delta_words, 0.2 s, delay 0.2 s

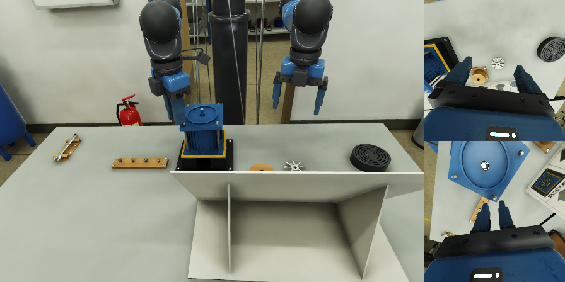R -111 341 530, 0 100 0, 59 0 -81, 22. L 202 356 573, 0 100 0, 92 0 -38, 94. Camera 525, -4 63 78, 100 6 0

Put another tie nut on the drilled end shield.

R left 24 up 2 away 3 ccw 12 L right 0
